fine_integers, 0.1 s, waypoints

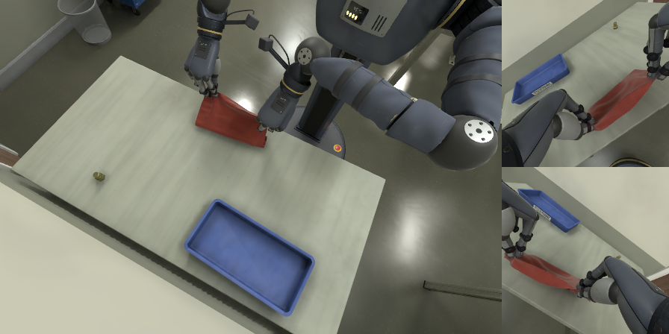R 431 -259 980, 5 11 -99, 99 15 7, 0, tips 16 40 126, 24 49 125, 7 51 127, -10 43 56, -22 42 51. L 419 -95 955, -14 -18 -97, -99 0 14, 0, tips 15 -39 126, 23 -48 125, 8 -49 127, -10 -43 56, -22 -42 51. Camera 756 48 1536, -33 -16 -93, -54 84 5
43087,-25931,97976,-20181,-23577,-1830,0,1574,4042,12617,2411,4941,12546,746,5058,12727,-1036,4282,5590,-2180,4184,5121,41891,-9517,95456,20715,-20531,396,0,1530,-3916,12554,2333,-4758,12476,816,-4943,12680,-1003,-4260,5600,-2165,-4184,5085

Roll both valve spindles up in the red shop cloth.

42409,-25968,98294,-20112,-23550,-1700,0,1690,6230,11868,2177,4291,12264,572,3955,12125,-1060,4316,5569,-2108,4099,5186,41166,-9603,95888,20626,-20435,322,14,1634,-5821,11855,2091,-3984,12171,546,-3902,12071,-967,-4139,5705,-2100,-4162,5106
